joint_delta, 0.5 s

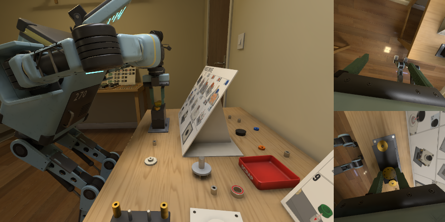R joints 133 25 -93 103 -81 89 -12, 485 -73 123, 0 0 -100, 100 -1 0, 34. L joints 135 66 -72 109 105 -115 47, 448 363 248, 0 0 -100, 0 -100 0, 110. Torso joints 305. Base. Camera 570 -757 297, -6 95 -30, 100 5 -5

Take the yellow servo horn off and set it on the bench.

R503500503497503504498466 B500500500
